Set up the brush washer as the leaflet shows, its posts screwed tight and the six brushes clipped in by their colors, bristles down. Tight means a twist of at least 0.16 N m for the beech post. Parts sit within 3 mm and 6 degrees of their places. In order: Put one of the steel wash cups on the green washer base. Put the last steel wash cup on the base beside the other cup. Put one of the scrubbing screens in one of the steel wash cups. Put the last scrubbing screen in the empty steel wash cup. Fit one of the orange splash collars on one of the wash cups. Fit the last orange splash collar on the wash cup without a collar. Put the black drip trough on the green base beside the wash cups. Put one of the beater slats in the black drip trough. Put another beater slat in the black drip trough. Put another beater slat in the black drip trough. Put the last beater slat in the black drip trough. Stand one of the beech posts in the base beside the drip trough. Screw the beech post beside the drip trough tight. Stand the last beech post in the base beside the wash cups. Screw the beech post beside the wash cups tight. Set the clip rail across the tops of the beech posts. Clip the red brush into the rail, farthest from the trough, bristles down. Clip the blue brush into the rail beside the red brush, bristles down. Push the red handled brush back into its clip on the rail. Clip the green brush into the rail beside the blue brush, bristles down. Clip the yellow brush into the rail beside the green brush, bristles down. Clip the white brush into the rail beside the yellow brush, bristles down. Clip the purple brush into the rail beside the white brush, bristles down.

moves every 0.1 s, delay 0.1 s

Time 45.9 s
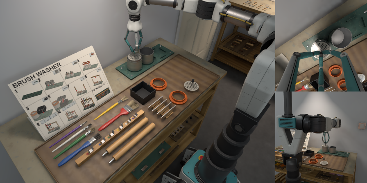C546 R496680506502600496597497474009t500489699i510505699m491505698e585606492

R500506499
R500506499
R500507499
R500507498
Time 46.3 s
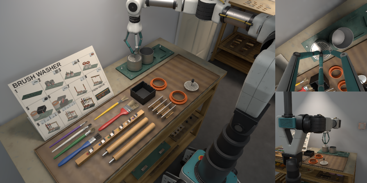C546 R496682506502600496597497474009t500489699i510505699m491505698e585607492

R500507498
R500506498
R501506498i489492495
R501506498
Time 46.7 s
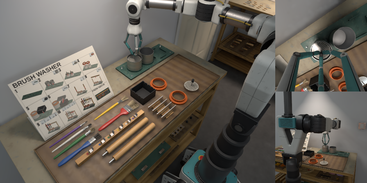C546 R496685506502600496597497474009t500489699i510505699m491505698e584608492

R501506499
R501506499
R501507498
R500507498
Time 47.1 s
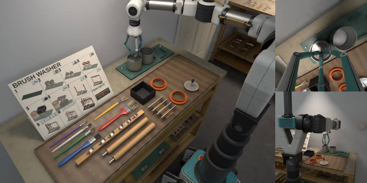C546 R496687506502600496597497474009t500489699i510505699m491505698e584609492

R500507498
R500506499
R500506499
R500505499
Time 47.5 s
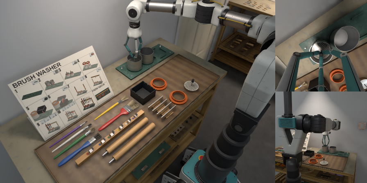C546 R496690506502600496597497474009t500489699i510505699m491505698e584611492

R499505499
R499505499
R500505499
R500506499i488493495m508494497
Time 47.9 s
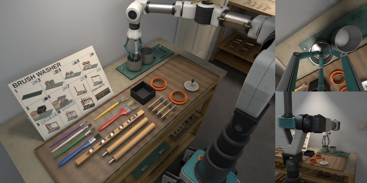C546 R496692506502600496597497474009t500489699i510505699m491505698e584612491

R501506499
R501506498
R501506498
R500505498
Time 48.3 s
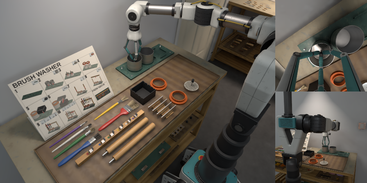C546 R496694506502600496597497474009t500489699i510505699m491505699e584613491

hold
R500502499
R501503499
R501505499t501508497i488491494m510494496
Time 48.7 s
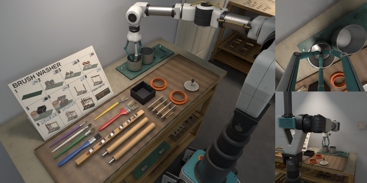C546 R496696506502600496597497474009t500489699i510506699m490505699e583614490

R500498499t501510497i486489494m513493495
R500498499
Ri486490494
hold
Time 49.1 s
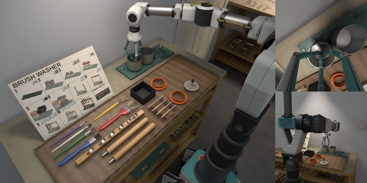C546 R496696506502600496597497474009t500489699i510505699m491505699e583614490

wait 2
Rt500505498i492494496m507496497
Rt500501500i499499500m501500500
Rt500499500i501500500m499500500
Rt500498500i501501500m499501500
R501499499t500498500i502501500m498501500
Rt500497500i502501500m498501500
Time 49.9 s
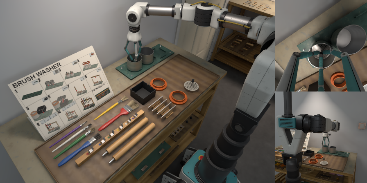C546 R496696506502600496597497474013t500487699i511507699m489506699e583614490

Rt500492500i506503500m494504500
hold
Ri505502500m495503500
hold
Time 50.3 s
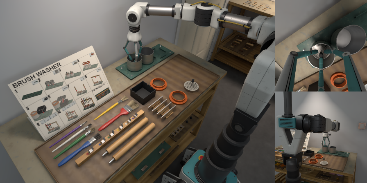C546 R496696506502600496597497474026t500480699i516509699m483510699e584614490

Ri502501501
Ri502502501
hold
Ri502502501
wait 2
R500492498i502501500
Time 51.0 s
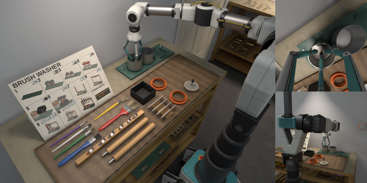C546 R496696506502600496597497474029t500479699i518511700m482510699e583614490

R500484498
R500471498
R502463499t500497501i501500500m498501501
R509459496
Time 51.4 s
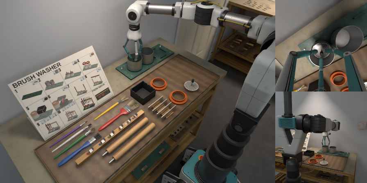C546 R496692506502600496597497474030t500479699i520512700m482510699e584612491

R517460492t500498500
R531471482
R544482475
R553492470
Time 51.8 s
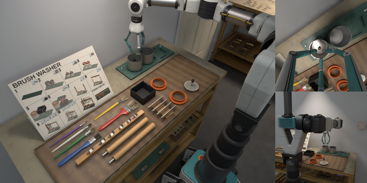C546 R500680504502600497597497474034t500477699i520512700m480511700e589606496

R558496468
R558499467
R557500466
R557501466
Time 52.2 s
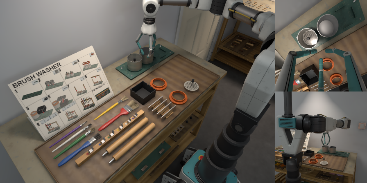C546 R517678495501600497597498474034t500477699i520512700m480511700e607606507

R557500466
R558500468
R558499469
R557500470
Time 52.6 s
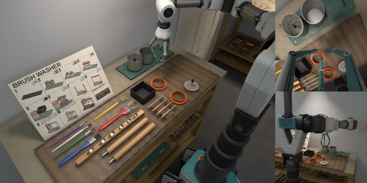C546 R535679485501600497597498474034t500477699i520512700m480511700e621607513

R556501470
R556501469
R557500468499500499500
R558499467e542499503
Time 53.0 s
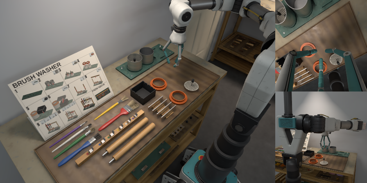C546 R554679476501600497597498474034t500477699i520512700m480511700e635607515

R559499467
R555503469
R549509473
R534520481
